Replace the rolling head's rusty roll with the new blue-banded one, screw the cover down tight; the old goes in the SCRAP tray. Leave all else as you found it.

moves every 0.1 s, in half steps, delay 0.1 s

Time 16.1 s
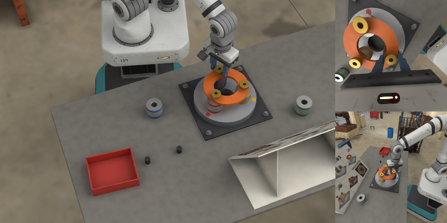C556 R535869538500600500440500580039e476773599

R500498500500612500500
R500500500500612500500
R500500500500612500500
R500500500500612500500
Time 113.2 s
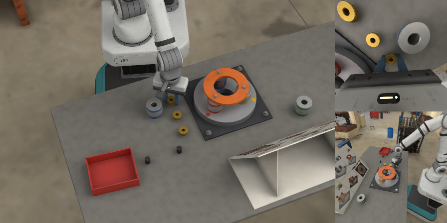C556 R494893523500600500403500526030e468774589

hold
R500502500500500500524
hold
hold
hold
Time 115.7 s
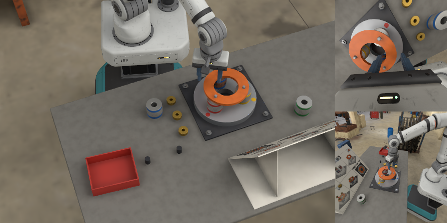C556 R526866527500600500401500515054e474773595

hold
hold
R499514502
R500526500
R502530501
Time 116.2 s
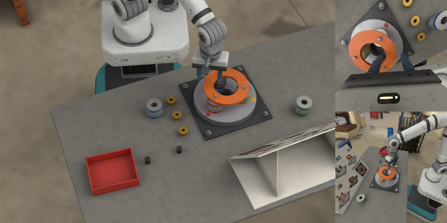C556 R526868527500600500401500515054e475774595

R502526501
R500516500
hold
hold
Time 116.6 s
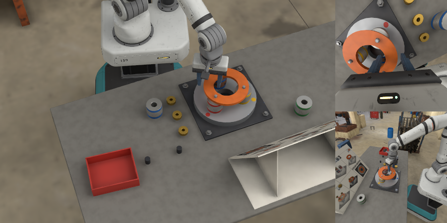C556 R526873527500600500401500515054e476774593

hold
R500500500500500500460
R500500500500500500460
R500500500500500500460
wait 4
R500500500500500500460
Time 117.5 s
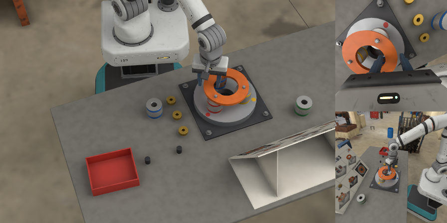C556 R526873527500600500401500515039e476774593

R500500500500500500465
hold
R500490500
R500476500
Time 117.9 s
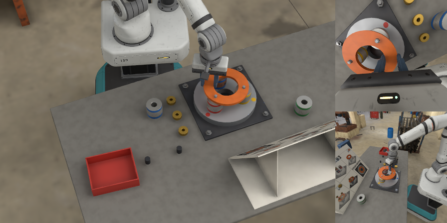C556 R526873527500600500401500515031e476774593

R500460500
R502454501
R500458500
R500476500
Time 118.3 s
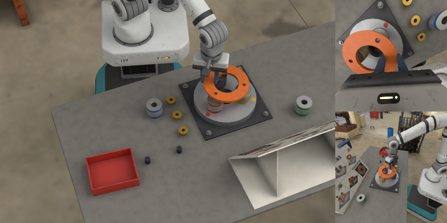C556 R526866527499600500401499515031e475774595

hold
hold
R502494501
R511490504499500496500
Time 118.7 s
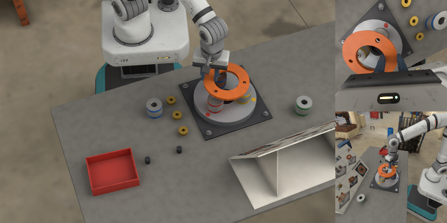C556 R526865527498600500401498515031e474773595

R528484511
R550484521497498495500
R572490531497494495500
R585494535499494496500
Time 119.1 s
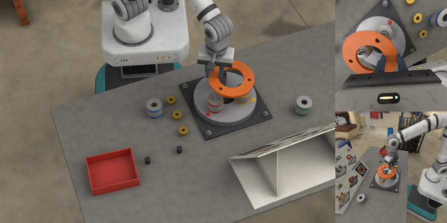C556 R536863531499600500401500513031e478774596

R591494537501494496500
R591494537
R591494537499496496500
R589494536499494496500
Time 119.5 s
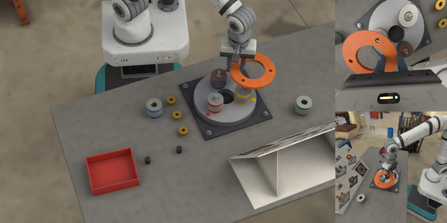C556 R553863538499600500401499510031e487777595

R589494536499494496500
R587504536499496496500
R581520534499496496500
R561542525499496496500
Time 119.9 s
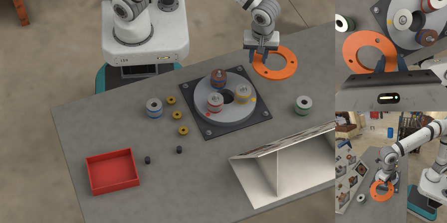C556 R572865546499600500400499506031e498782594

R535562514
R513576506
R504582501
R500572500
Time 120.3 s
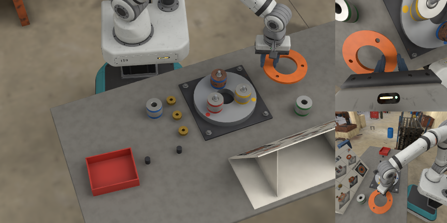C556 R579880549499600500400499505031e505787592

R498554499
R497536501
R499526502
R500514500
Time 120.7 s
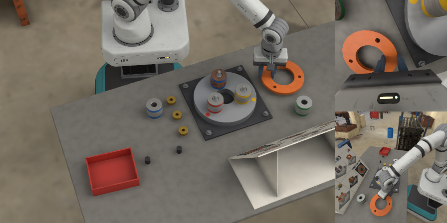C556 R578892549500600500400500505031e508789590

R500502500
hold
R499496502501500498500
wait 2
R500500500502500501540
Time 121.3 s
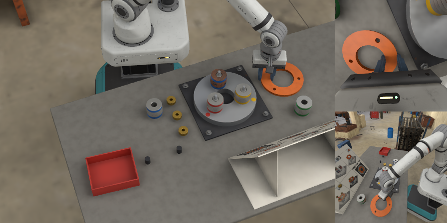C556 R578894549500600500400500505031e508789590

R500500500502500501540
R500502500500500500540
R500502500500500500538
hold
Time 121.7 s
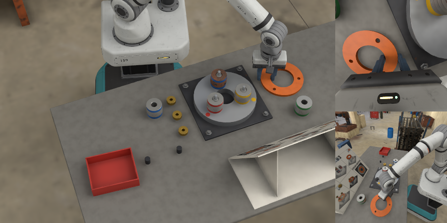C556 R579894549500600500400500505047e509790589

hold
hold
hold
R500486500
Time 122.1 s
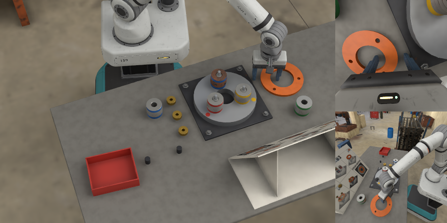C556 R579894549500600500400500505071e509790589

R500466500
R498438499492498499500
R495414496482496498500
R485400495470494496500
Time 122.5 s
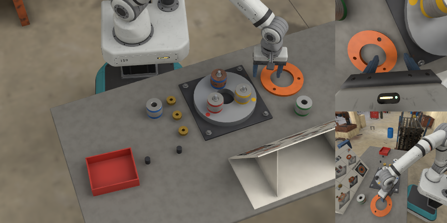C556 R578884549501600496400501504071e504785593

R468400494461492497500
R449414495456490498500
R429436497454490497500
R413460500453490497500
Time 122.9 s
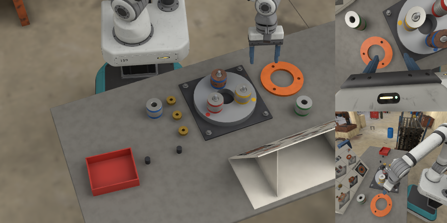C556 R568864547506593464400504496071e487775606

R402476503452490499500
R398486503451492500500
R393490504451492500500
R404504497457492502500
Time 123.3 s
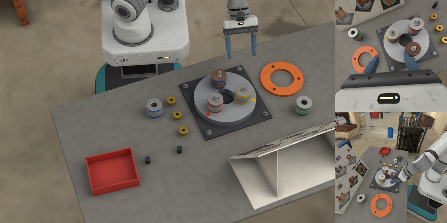C556 R546860547511574434401503487071e466769617

R424522483463496502500
R452538473476498502500
R482542473
R496532480
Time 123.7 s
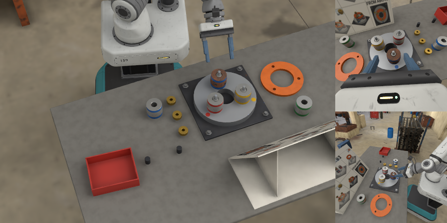C556 R534866543512561421401500484071e465769617

R501516490
R501502498
R500498500498500499500
hold
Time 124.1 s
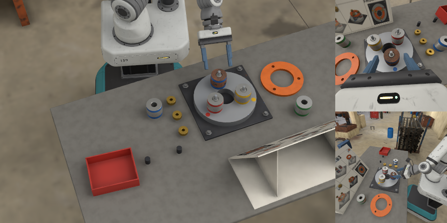C556 R535869541512560421401500485071e467769616

hold
hold
R501510490
R501522479
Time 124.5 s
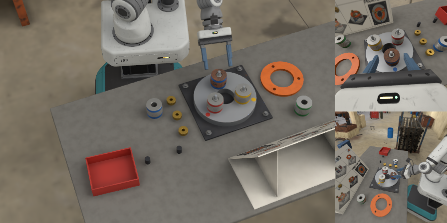C556 R535869541512560421401500484071e468769615

R503532473
R502534475
R503532480
R501528484
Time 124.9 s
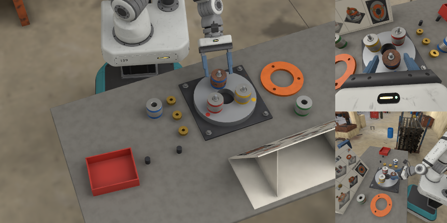C556 R535876536512560421401500485071e475771610

R501516492
R499506497
hold
hold
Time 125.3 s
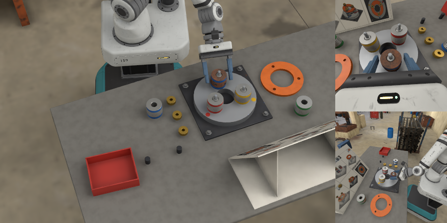C556 R535879534512560421401500484071e477771609

hold
R500500500500500500460
R500500500500500500460
R500500500500500500460
R500498500500500500460
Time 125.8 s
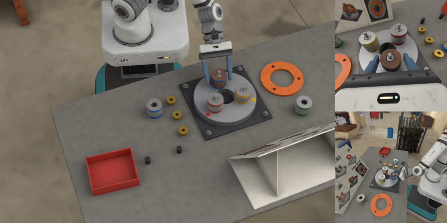C556 R535879534512560421401500484060e477771609

R500498500500500500460
R500498500500500500460
R500500500500500500490
R500500500500500500490
R500488500501500498490
R500468500
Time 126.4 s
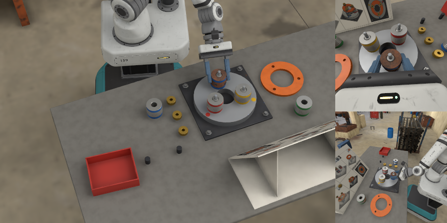C556 R536879534512560421401500484053e477771609

R501448498
R500440500
R501432498
R499418497
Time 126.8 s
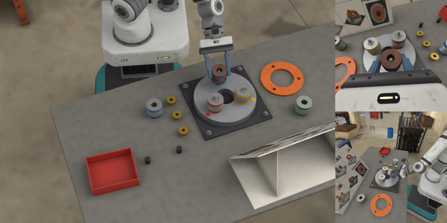C556 R535867534512561422401500485053e468769614

R484422484503506499500
R459436465508516496500
R437458443512526496500
R422480431516532497500
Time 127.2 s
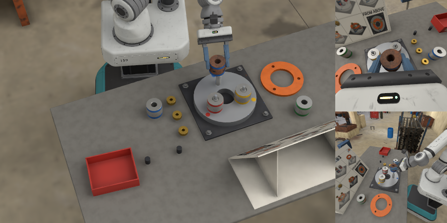C556 R530855529507564424400502493053e460768618

R415496425516536497500
R412500424513538498500
R412498424511540499500
R414498424509540499500
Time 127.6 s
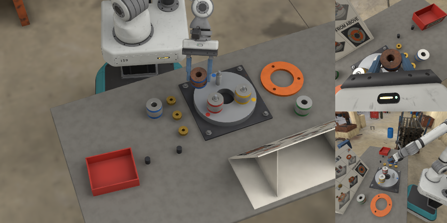C556 R512854512489573433402503519053e463769612

R413498426508540501500
R413498426506540502500
R413498426503540503500
R414498424501540504500
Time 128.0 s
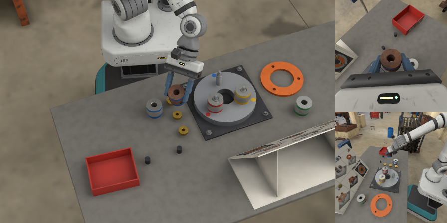C556 R494855496471577443412501547053e468771599

R414496424499540508500
R413496426499540508500
R413494426495540509500
R413494426492540510500
